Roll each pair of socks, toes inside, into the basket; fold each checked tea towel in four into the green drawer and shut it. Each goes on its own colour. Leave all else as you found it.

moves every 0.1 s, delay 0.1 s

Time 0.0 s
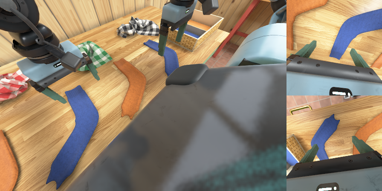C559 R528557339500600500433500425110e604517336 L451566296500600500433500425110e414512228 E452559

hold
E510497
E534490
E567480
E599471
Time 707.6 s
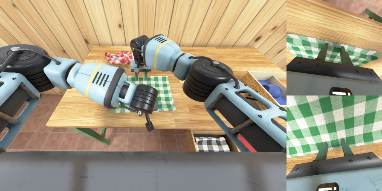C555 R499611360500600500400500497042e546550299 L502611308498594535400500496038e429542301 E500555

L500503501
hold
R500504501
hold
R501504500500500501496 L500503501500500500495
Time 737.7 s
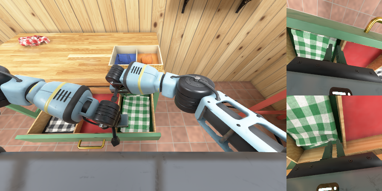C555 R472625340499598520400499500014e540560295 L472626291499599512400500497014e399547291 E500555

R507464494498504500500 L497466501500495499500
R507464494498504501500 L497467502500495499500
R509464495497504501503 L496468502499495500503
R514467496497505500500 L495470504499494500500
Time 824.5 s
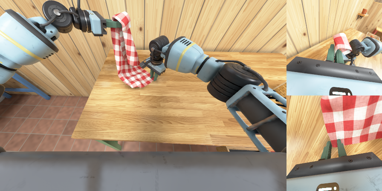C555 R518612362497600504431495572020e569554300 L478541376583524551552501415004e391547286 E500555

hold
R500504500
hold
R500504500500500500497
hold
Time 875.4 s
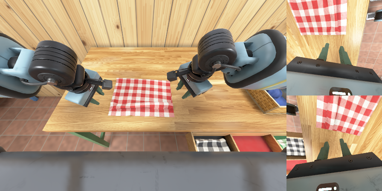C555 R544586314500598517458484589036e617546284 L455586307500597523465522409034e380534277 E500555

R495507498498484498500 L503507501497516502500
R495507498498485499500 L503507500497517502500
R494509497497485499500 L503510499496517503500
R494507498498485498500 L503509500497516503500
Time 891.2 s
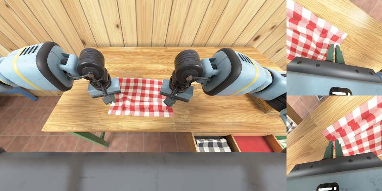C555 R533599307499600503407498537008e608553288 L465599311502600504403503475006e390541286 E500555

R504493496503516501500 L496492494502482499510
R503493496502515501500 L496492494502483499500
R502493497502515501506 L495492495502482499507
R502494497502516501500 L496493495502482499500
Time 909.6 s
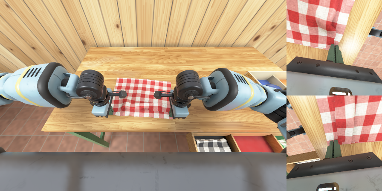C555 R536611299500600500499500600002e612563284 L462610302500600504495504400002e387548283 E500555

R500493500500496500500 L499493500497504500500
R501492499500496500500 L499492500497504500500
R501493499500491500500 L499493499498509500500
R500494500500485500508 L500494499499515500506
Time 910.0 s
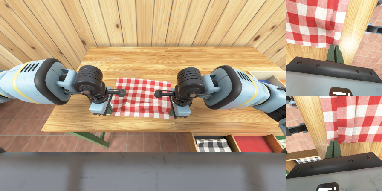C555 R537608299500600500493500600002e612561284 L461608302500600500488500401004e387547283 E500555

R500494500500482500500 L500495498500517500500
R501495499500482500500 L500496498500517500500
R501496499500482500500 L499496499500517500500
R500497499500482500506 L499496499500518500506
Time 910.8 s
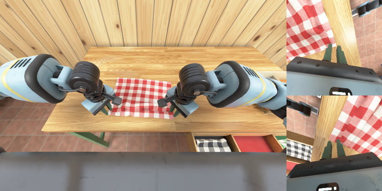C555 R537604298500600500442500581016e612558284 L461604300500600500440500420016e386544282 E500555

R500498499499482500500 L500497497500518500500
R500498499500482500500e500494500 L500498499500518500500
R500500499500483500500 L500501499500518500500
R500501499500483500500 L500502500500518500500
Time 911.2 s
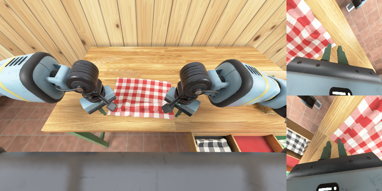C555 R537603297500600500422500562021e613557285 L461603299500600500420500440021e386543282 E500555

R500502499499482500500 L499502500499518500500
R500501500500482500507 L499501500500518500507
R500502500500483500500 L500502499500518500500
R500502499500483500500 L500502499500518500500
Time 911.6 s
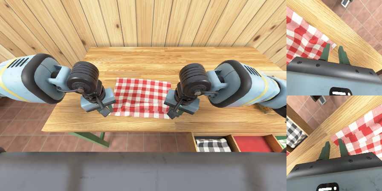C555 R537604297500600500408500539028e613556285 L461603299500600500407500464028e386543282 E500555

R500502499500483500500 L501502500500518500500
R500502499500483500500 L501502499500518500500
R500502499500482500500 L500502499500518500500
R500502499500483500500 L500501499500517500500
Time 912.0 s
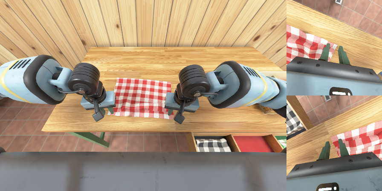C555 R537604297500600500401500514028e613556285 L461604299500600500400500491028e386543282 E500555

R500501500500490500500 L500501500500511500500
hold
L500500500
hold
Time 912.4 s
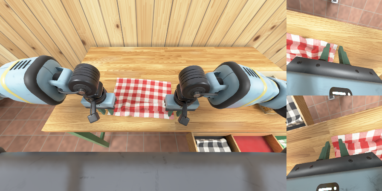C555 R537605297500600500400500501028e613556285 L461605299500600500400500504028e386544282 E500555

L500500500
R499502500 L499502502500502500500
R499505499500500501500 L498505504500504500500
R498506499 L497506504500505500500
R498506500 L497506502500505500500
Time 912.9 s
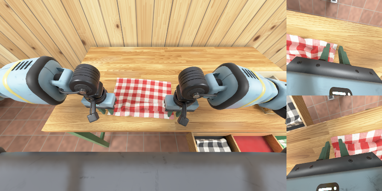C555 R537606296499600500400499502028e613557284 L460606300500600500400500508028e386544282 E500555

R499506500 L499506501e499499500
R500506500 L500506501500501500500
R501507500 L500506501
R501506500e501499499 L500506501
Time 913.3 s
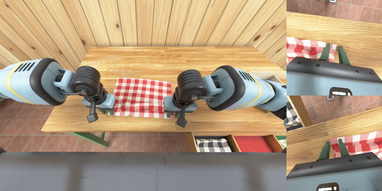C555 R536608296499600500400499501028e612558284 L460608300500600500401500512028e385544282 E500555

R500504499 L500504501
hold
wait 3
R500500501 L500501499
R500502502 L501503498
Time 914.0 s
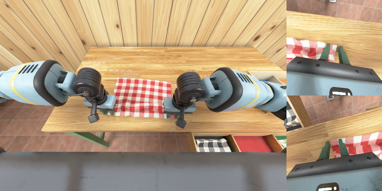C555 R537610296499600500400499501028e613558284 L460610301500600499401500512028e386545282 E500555

R500504502 L502504498
R500504500 L502503499
R500503500 L501503499
hold
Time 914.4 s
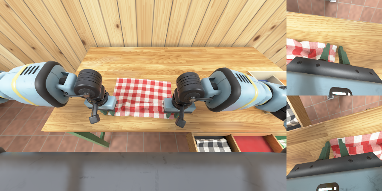C555 R537611297499600500400499502028e613559284 L460610300500600500401500512028e386546282 E500555

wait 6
R500503500500500500496 L500503500499500500497
R499503500
R499502500500500500492 L501503499500500500493
R499503500 L501503499
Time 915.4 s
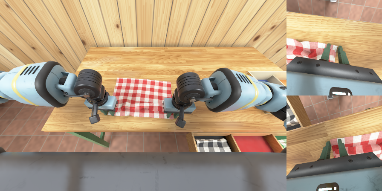C555 R536611297499600500400499502024e613559284 L461610300500600500401500512025e386546282 E500555

R499503500499500499497 L501503499499500501496
R498503500
R498503500500500500495 L501503500499500500497
hold
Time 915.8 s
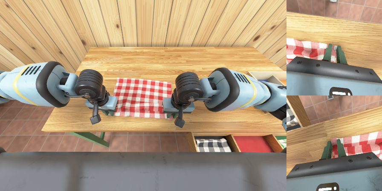C555 R536611297500600499400500502018e612559285 L461610300500600500401500512016e386546283 E500555

R499502500500500500497 L501503499499500500497
R499503500
R499503500500500500497 L501503500500500501497
R499503500 L502503499
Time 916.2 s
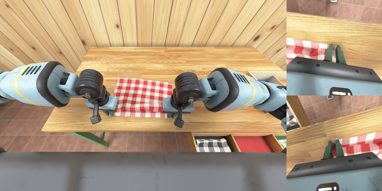C555 R535611297499600500400499501011e612559285 L462610300500600500401500512011e387546283 E500555

R499503500499500500497 L502504500499500500497
R498503500 L501503500
L501503500499500500495
R498503500
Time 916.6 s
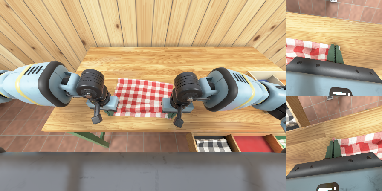C555 R535611297499600499400499501002e611559285 L462610300500600500401500511002e387546284 E500555

hold
hold
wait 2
R500502500 L500499500
L500496500500499499514
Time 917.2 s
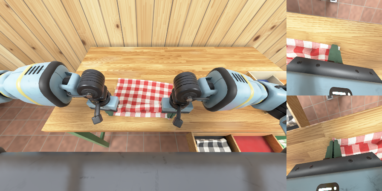C555 R534611297499600499400499501002e611559285 L463611300500600499401500511000e388546284 E500555

L499496501
L498498501500500498523
R500501500 L498499501500500497500
R500500500 L498500501500500497500
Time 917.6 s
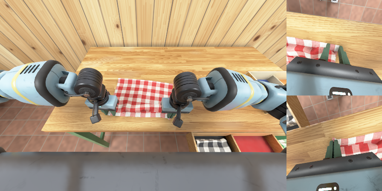C555 R534611297499600499400499501002e611559285 L462609300502600499401502511028e386546283 E500555

L498502500
R500500500 L499504500
L500503500
hold
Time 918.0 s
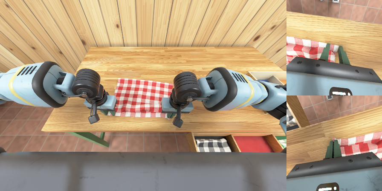C555 R534611297499600499400499501002e611559285 L461610300504600500401504511028e385546281 E500555

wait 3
L500502500
L500503501
L500504501
hold
R500500501
L500503501
hold
hold
R500500500
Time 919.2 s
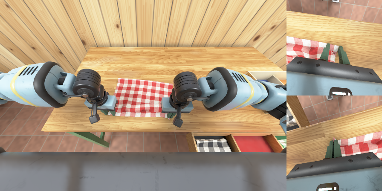C555 R534611297499600499400499501002e611559285 L461611300504600500401504511028e385546282 E500555

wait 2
L500502500500500500496
L500503500
L501503500500500500495
hold
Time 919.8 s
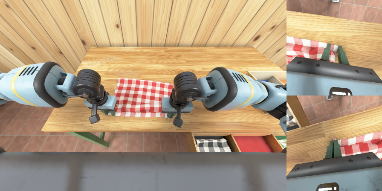C555 R534611297499600499400499501002e611559285 L461611300504600500401503511020e385546282 E500555

L502503500499500499497
hold
L502502499499500500496
L502503499500500500500
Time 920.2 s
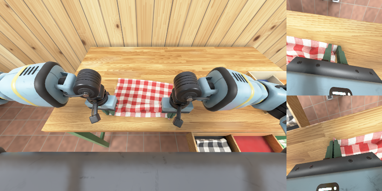C555 R534611297499600499400499501002e611559285 L462611301504600500401504511014e385547282 E500555

L502503500500500500496
hold
L502503499499500500497
hold
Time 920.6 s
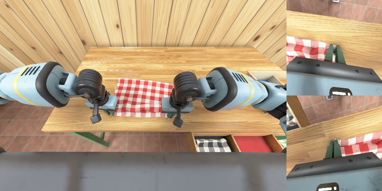C555 R534611297499600499400499501002e611559285 L463611301504600500401504511004e386547282 E500555

L502502499500500500497
hold
L501503500
L501503500
hold
L501503500
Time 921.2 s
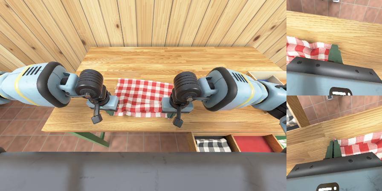C555 R534611297499600499400499501002e611559285 L463611300503600500401503511000e387547283 E500555

hold
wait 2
L500497499
L500494499499500500511
L501493499499500501500
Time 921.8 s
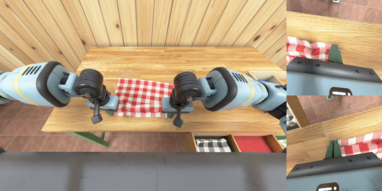C555 R534611297499600499400499501002e611559285 L464610300504600500401504511000e387547283 E500555

L501495500500500501514
L502496500
L503497499500500501510
L503496499
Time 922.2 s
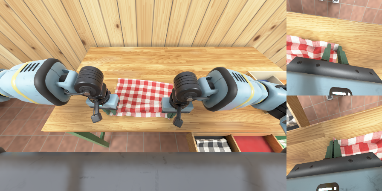C555 R534611297499600499400499501002e611559285 L464608300502600499401503511029e387545283 E500555

L503496499
hold
L500499500
hold
hold
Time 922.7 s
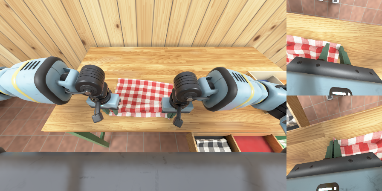C555 R534611297499600499400499501002e611559285 L465606299502600499401502511032e389545284 E500555

hold
L499500500500492500500
L499499499500485501500
L499498499500482501500
L499498499500483500500
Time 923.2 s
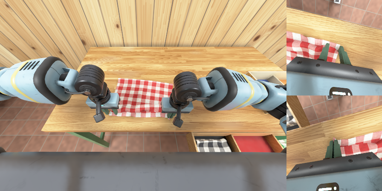C555 R534611297499600499400499501002e611559285 L465606299501600499400501499032e389545284 E500555

L499498498500483500500
L499498498500483500500
L499499499500482501500
L498499499500482501500e500497500
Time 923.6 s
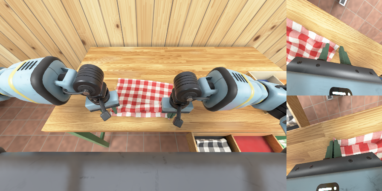C555 R534611297499600499400499501002e611559285 L464605299501600500404501473032e388545284 E500555

L499498499500483500500
L499498499500483500500
L498499498500483501500
L498499498500483501500
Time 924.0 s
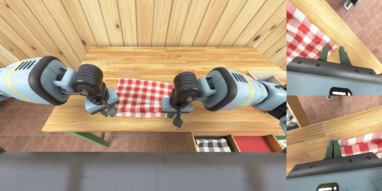C555 R534611297499600499400499501002e611559285 L464605298500600500414500449032e388545284 E500555

L499501498500483500500
L499502498500482500500
L499502499500482500500
L499502499500483500500
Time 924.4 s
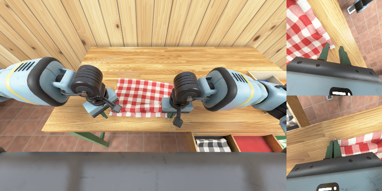C555 R534611297499600499400499501002e611559285 L463605298500600500431500428032e387546283 E500555

L498502498500483500500e497499498
L498502498500483500496
L498502499500483500500
L499502499500483500500
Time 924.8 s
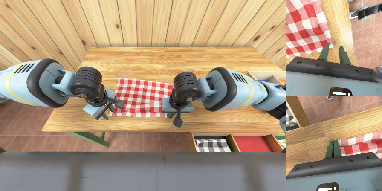C555 R534611297499600499400499501002e611559285 L462606297500600500452500412028e387546283 E500555

L499502500501482500500
L499502500501482500500
L498503499500484500500
L499504499500486500500
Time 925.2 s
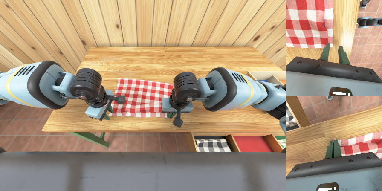C555 R534611297499600499400499501002e611559285 L462607297500600501477501403028e386547282 E500555

L499505499500492500500
L500506500
L500506500
L500506500
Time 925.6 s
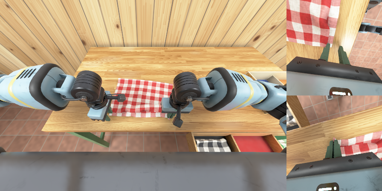C555 R534611297499600499400499501002e611559285 L461609297500600500490500400028e386549282 E500555

L500504500
hold
hold
hold
L500500502
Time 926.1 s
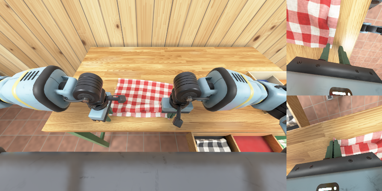C555 R534611297499600499400499501002e611559285 L461611297500600500490500401028e386550282 E500555

L501500504
L502500505500500499500
L502500505
L501500505
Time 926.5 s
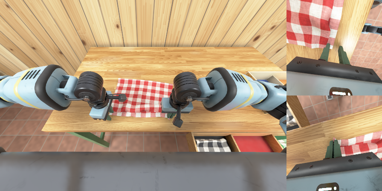C555 R534611297499600499400499501002e611559285 L462611298500600500490500401028e386550282 E500555

L502500505e503496503
L502500505
L501500505
hold
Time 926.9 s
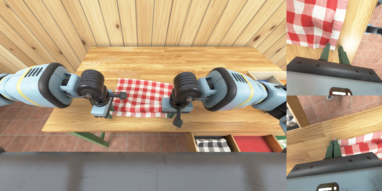C555 R534611297499600499400499501002e611559285 L462611300500600500490500401028e387549283 E500555

hold
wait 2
L500500501501500500500
L500499501
L501499502
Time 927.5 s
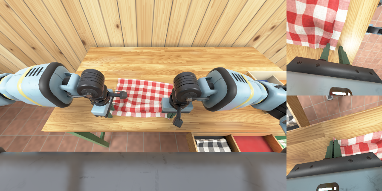C555 R534611297499600499400499501002e611559285 L462610301500600501490501401028e387549283 E500555

L501500503
L501500504
L500500504
L500500504
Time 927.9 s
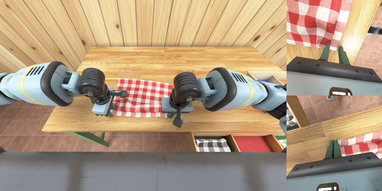C555 R534611297499600499400499501002e611559285 L463610302500600501490501401028e388549283 E500555

L501500504
hold
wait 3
L500501500
L501503500
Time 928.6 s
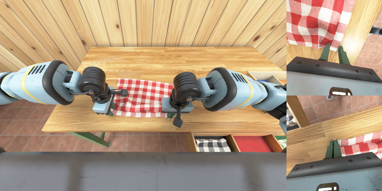C555 R534611297499600499400499501002e611559285 L463610304500600501490501401028e388549284 E500555

L501504500
L500504500
L500504500
hold
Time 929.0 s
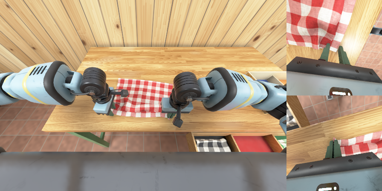C555 R534611297499600499400499501002e611559285 L463611304500600502490502401028e388549284 E500555

L500503500
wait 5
L500503500499500500497
hold
hold
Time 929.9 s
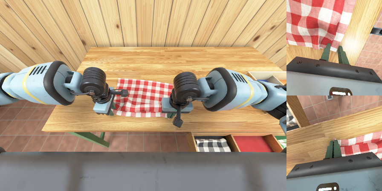C555 R534611297499600499400499501002e611559285 L463611304501600501490501401025e388549284 E500555

hold
L500503499500500501497
hold
hold
L500503499499500500500
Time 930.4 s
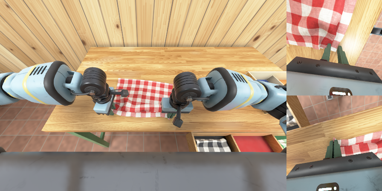C555 R534611297499600499400499501002e611559285 L463611304500600502490502401022e389549284 E500555

L500503499499500500496
hold
hold
hold
L500503499499500500497
